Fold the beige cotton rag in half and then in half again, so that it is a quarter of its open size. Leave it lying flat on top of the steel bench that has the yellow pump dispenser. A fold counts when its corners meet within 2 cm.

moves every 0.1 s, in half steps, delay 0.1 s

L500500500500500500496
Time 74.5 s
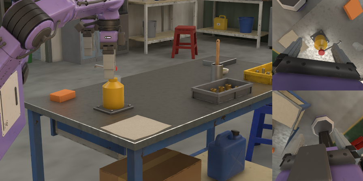C516 R477583581500600500500500400094e436536508 L451587688501600500500500600094e414525613

R500500485 L512512487500508500500
R501500463 L532530468500518500495e493500494
R500500435 L556554444500532500500e485496494
R499500412 L577570423500542500494e484494497
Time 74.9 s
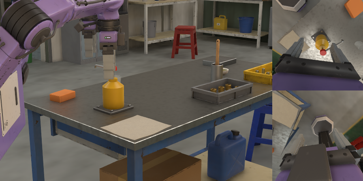C516 R477583578500600500500500400094e435536507 L453589686501600500505500600085e414525612

R499500404 L589582412500550500500e497500495
R498500408 L595588405500554500494e512506493
R498500429 L597592404500556500500e525510495
L597594404500556500495e527508508
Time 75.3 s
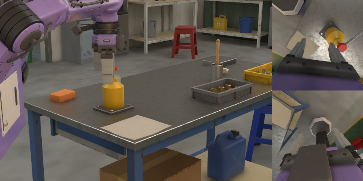C516 R477583565500600501500501400094e433535495 L466601673500600500530500595073e413525612

L597594404500556500500e532510518
L597592404498556499496e537510530
L592588408498552499500e543514531
L586578415498548499500
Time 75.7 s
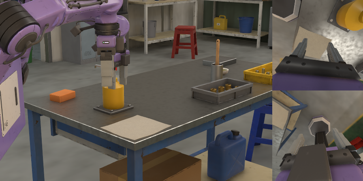C516 R477583561500600500500500400094e432535490 L481615659499600500556500583064e418527613

L566560434499536498500
L542536458
hold
L506506493
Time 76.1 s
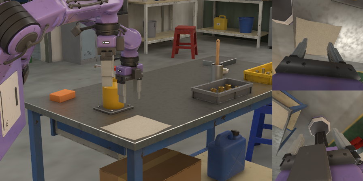C516 R477583561500600500500500400094e431535490 L491624649500600500570500571064e424529616

L501502498500502500500
hold
hold
L506512495
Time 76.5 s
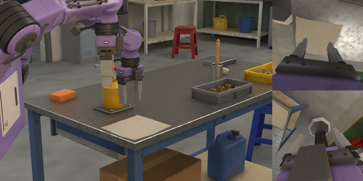C516 R477583561500600500500500400094e432535490 L491625648500600500571500570064e425530616

L512530489
L519550478e527512514
L525568472e537518515
L525576472
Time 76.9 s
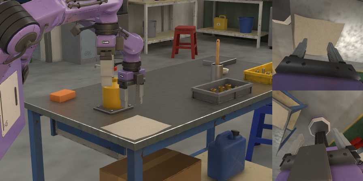C516 R477583561500600500500500400094e432535490 L493629646500600500571500570064e427531616

L519578477
L513570485
L505560491
L503544497
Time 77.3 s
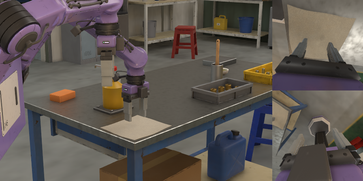C516 R477583561500600500500500400094e432535490 L496640643499600500571500570064e433535618

L501526498
hold
hold
hold
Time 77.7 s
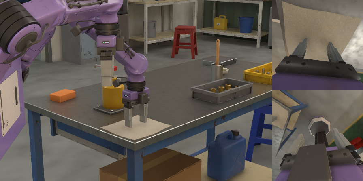C516 R477583561500600500500500400094e432535490 L496645643500600500571500570064e436537618

hold
L500502500
L500506500
L500512500
L500516500
L498516499
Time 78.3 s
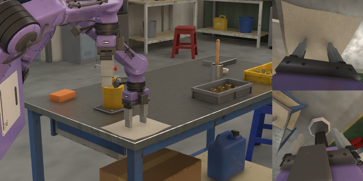C516 R477583561500600500500500400094e432535490 L496645643500600500571500570064e436537619

L498516499
L498516499
L500500500
hold
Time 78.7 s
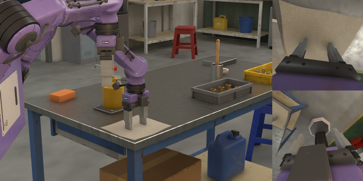C516 R476583561500600500500500400094e432535490 L496647643500600500571500570064e437538619

hold
hold
hold
hold
L500504500
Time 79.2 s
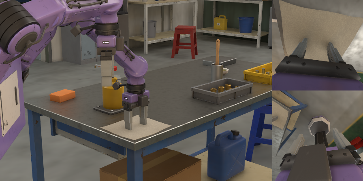C516 R477583561500600500500500400094e432535490 L496647643500600500571500570064e437538619

L500506500
L498506501
L498506501500500500490
L497506503
L497506503500500500490
L497506503500500500490
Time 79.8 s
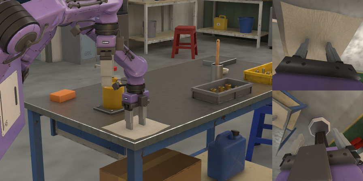C516 R476583561500600500500500400094e432535490 L496647643500600500571500570054e437537619

L494506505500500500490
L494506505499500502490
L494506505499500502490
L496506505499500502490
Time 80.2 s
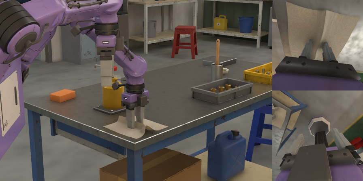C516 R476583561500600500500500400094e432535490 L496647643501600500571500570034e437537620

L497506503500500500490
L497506503
hold
hold
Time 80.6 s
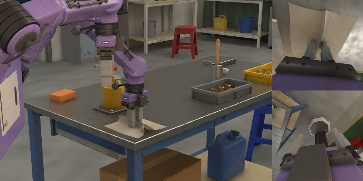C516 R476583561500600500500500400094e432535490 L495647644501600500571500570024e437537620

L498506501
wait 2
L498500501
L498496501
L500494500
L501494498502500501490
L501496498502500501489
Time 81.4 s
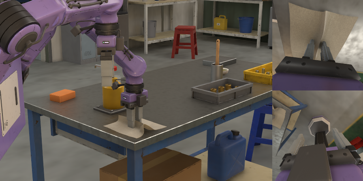C516 R477583561500600500500500400094e432535490 L495647644500600500571500570024e436537620

L500498500500500500485
L499498502
L497500503
L497500503
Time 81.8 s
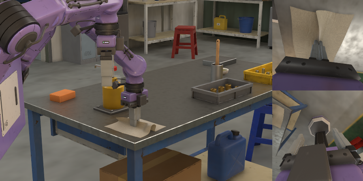C516 R477583561500600500500500400094e432535490 L495646644500600500571500570002e436537620

L497498503
L498484501
L499466502
L499442502
